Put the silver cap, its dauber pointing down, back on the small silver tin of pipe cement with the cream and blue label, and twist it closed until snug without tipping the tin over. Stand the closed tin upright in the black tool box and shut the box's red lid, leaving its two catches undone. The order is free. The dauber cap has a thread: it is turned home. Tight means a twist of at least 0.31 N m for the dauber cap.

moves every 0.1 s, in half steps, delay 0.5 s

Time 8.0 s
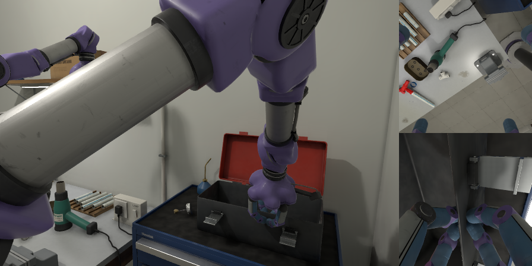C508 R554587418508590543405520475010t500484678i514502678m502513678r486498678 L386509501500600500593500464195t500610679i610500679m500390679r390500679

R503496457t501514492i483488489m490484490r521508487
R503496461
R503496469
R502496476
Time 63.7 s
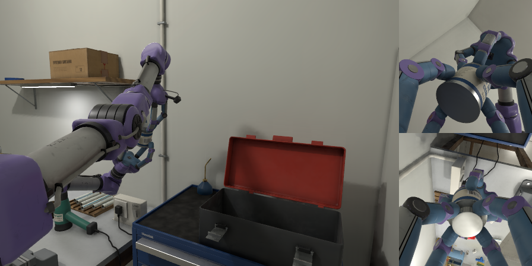C508 R448526489480594528412495452038t500475679i529499679m501532678r472501679 L443540494559420489427441536058t500534678i535500678m499457678r458501678

R497496502490560519500
R497498502492556518500
R497498502495536512500
R495498503498514505500i468512481m496465480r531503482
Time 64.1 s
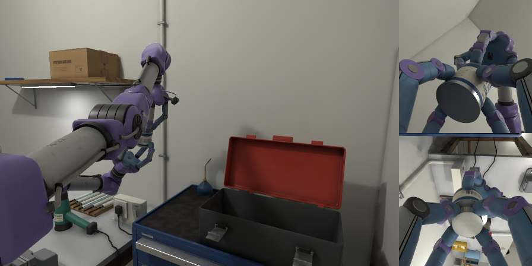C508 R448526489480594527403484484038t500475679i529499679m501532678r472501679 L443540494559420489428441536058t500534678i535501678m499457678r458501678

hold
hold
Lt499479489m502529487r531498486
R497496504500512504500
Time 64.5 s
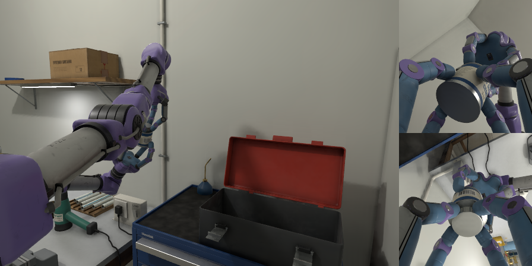C508 R448526489480594528405475515038t500475679i529499679m501532678r472501679 L443540494559420489428441536058t500535678i535501678m499457678r458501678

R497496504497534511500
R497496504493550516500
R496496505491554517500
R497496504493544513500
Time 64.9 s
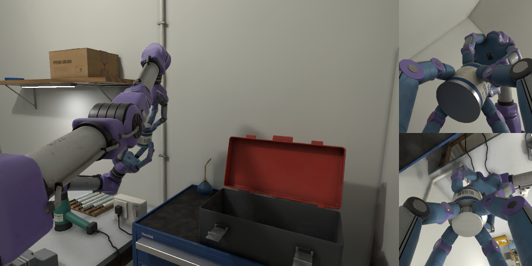C508 R448526489479594527405474516038t500475679i528499678m501532678r472501679 L443541494559420489428441536058t500535678i535501678m499457678r458501678

hold
Rt500514492i469512481m497465478r532503481
R497496504503502501500
hold
